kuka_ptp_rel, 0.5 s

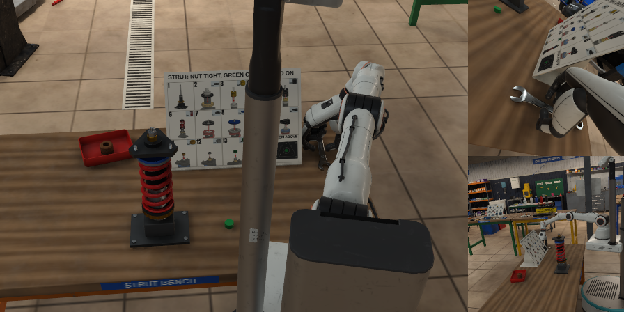R joints 8 78 34 3 96 -139, 758 10 704, -6 -7 -100, -7 100 -7, 13, tips 24 42 155, 25 92 157, 9 61 105, -14 57 94, -30 55 84. Torso joints 465. Base. Camera -739 114 1861, 77 9 -63, 14 -99 2

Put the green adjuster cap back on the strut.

PTP_REL {A1 1.20, A2 -7.14, A3 5.12, A4 -1.66, A5 2.84, A6 -0.97}
GRIP(13.3)
